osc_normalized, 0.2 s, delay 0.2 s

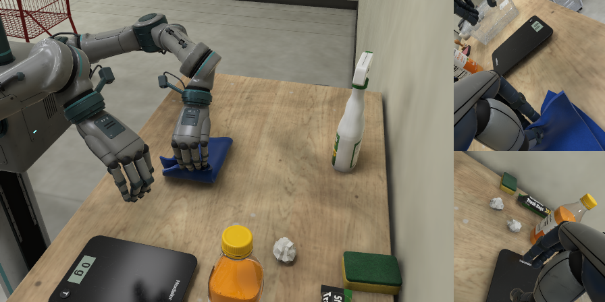R 515 -305 1048, 0 0 -100, 95 -31 0, 40, tips 15 20 122, 21 75 123, 4 75 123, -12 75 120, -28 78 107. L 544 -105 943, 1 3 -100, -3 100 3, 1, tips 15 -35 122, 22 -52 120, 4 -50 124, -12 -47 119, -28 -50 106. Camera 805 -831 1529, -18 79 -58, 97 23 0

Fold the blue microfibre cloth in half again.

[0.000, 0.000, 0.000, 0.000, 0.000, 0.000, 0.15, 0.000, 0.000, 0.000, 0.000, 0.000, 0.000, 0.000, 0.000, 0.000, 0.000, 0.000, 0.000, 0.000, 0.000, 0.000, 0.006, 0.220, 0.027, -0.113, -0.006, 0.002, 1.00, 0.000, 0.000, 0.000, 0.000, 0.000, 0.000, 0.000, 0.000, 0.000, 0.000, 0.000, 0.000, 0.000, 0.000, 0.000]
